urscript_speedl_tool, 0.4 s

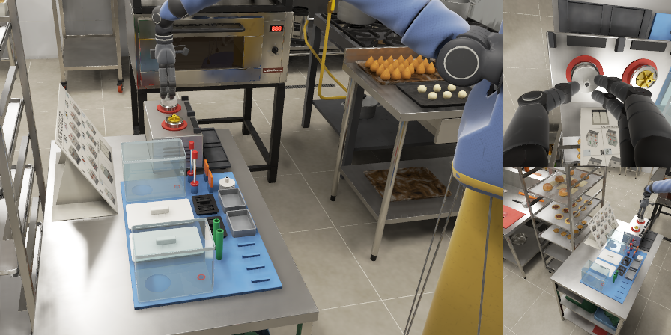R -256 783 1811, 3 100 -7, 25 -8 -97, 22, tips 0 -24 175, 15 21 178, -15 19 177. Base. Camera 1000, 3 51 86, 100 -6 0

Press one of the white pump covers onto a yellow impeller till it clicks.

speedl(in_tool([0.004, 0.009, -0.050, 0.00, 0.00, 0.00]), a=5)
rq_move(215)
set_thumb([0.000, 0.013, 0.000])
set_index([0.000, 0.000, 0.000])
set_middle([0.000, 0.002, 0.002])
set_base([0.000, 0.000, 0.000])
